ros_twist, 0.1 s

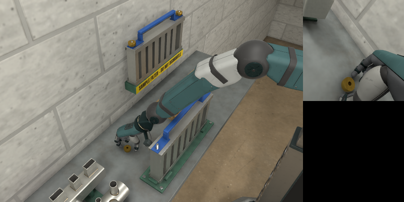R 302 -654 20, 0 0 -100, 33 -94 0, 29, tips 15 16 125, 15 77 126, 6 44 74. Base. Camera 769 -213 844, -61 -42 -67, -58 82 0

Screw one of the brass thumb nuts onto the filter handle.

twist: {linear: {x: 0.000, y: 0.000, z: 0.000}, angular: {x: 0.00, y: 0.00, z: 0.00}}
gripper: {position: 0.029}
thumb: {thumb_x: 0.000, thumb_y: 0.000, thumb_z: 0.000}
index: {index_x: 0.000, index_y: 0.000, index_z: 0.000}
middle: {middle_x: 0.000, middle_y: 0.000, middle_z: 0.000}
cmd_vel: {linear: {x: 0.000, y: 0.000}, angular: {z: 0.00}}
